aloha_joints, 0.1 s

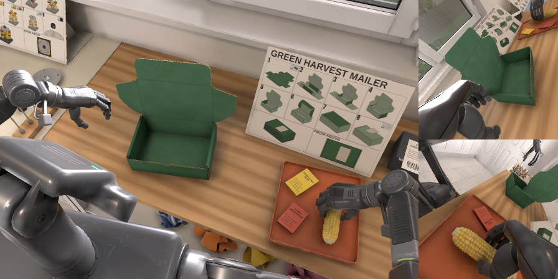R joints 18 74 -24 79 114 -80 -96, 356 -472 797, 0 0 -100, 9 100 0, 34, tips 16 20 124, 21 70 125, 4 70 125, -13 69 122, -28 66 109. L joints 50 66 -39 117 85 -64 -8, 443 238 952, 6 -6 -100, -65 75 -9, 50, tips 15 -14 124, 21 -80 126, 4 -79 125, -13 -80 121, -28 -82 110. Torso joints 268. Base. Camera -73 -234 1728, 55 14 -83, 21 -98 -3
[0.874, 1.160, -0.689, 2.036, 1.485, -1.112, -0.141, 0.52, 0.015, -0.014, 0.124, 0.021, -0.080, 0.126, 0.004, -0.079, 0.125, -0.013, -0.080, 0.121, -0.028, -0.082, 0.110, 0.308, 1.298, -0.418, 1.384, 1.996, -1.401, -1.684, 0.36, 0.016, 0.020, 0.124, 0.021, 0.070, 0.125, 0.004, 0.070, 0.125, -0.013, 0.069, 0.122, -0.028, 0.066, 0.109, 0.268, 0.000, 0.000, 0.000]

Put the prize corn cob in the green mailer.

[0.874, 1.161, -0.689, 2.036, 1.486, -1.111, -0.141, 0.52, 0.015, -0.014, 0.124, 0.021, -0.079, 0.126, 0.004, -0.079, 0.125, -0.013, -0.080, 0.121, -0.028, -0.082, 0.109, 0.319, 1.363, -0.382, 1.438, 2.039, -1.437, -1.632, 0.20, 0.017, 0.042, 0.119, 0.021, 0.057, 0.122, 0.004, 0.064, 0.124, -0.012, 0.065, 0.121, -0.028, 0.066, 0.109, 0.268, 0.000, 0.000, 0.000]
